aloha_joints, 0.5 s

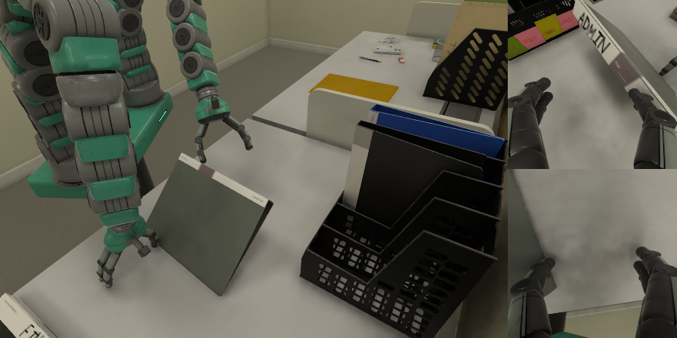R joints 42 8 -9 35 27 9 61, 268 -459 23, -20 2 -98, -53 -84 9, 118, tips 0 -65 147, 12 70 147, -12 71 147. L joints -37 6 15 34 9 -3 34, 469 -196 159, 31 -60 -74, -90 -43 -4, 114, tips 0 63 147, 12 -68 147, -12 -68 147. Camera 644 -844 645, -12 76 -64, 99 10 -6
[-0.653, 0.101, 0.269, 0.592, 0.151, -0.053, 0.590, 0.90, 0.000, 0.063, 0.147, 0.012, -0.068, 0.147, -0.012, -0.068, 0.147, 0.737, 0.137, -0.164, 0.618, 0.465, 0.152, 1.069, 0.94, 0.000, -0.065, 0.147, 0.012, 0.070, 0.147, -0.012, 0.071, 0.147]

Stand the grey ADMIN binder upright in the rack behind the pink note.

[-0.882, 0.067, 0.211, 0.580, 0.280, -0.071, 0.686, 1.00, 0.000, 0.085, 0.139, 0.012, -0.068, 0.147, -0.012, -0.068, 0.147, 0.725, 0.139, -0.170, 0.619, 0.473, 0.150, 1.080, 1.00, 0.000, -0.084, 0.141, 0.012, 0.070, 0.147, -0.012, 0.070, 0.147]
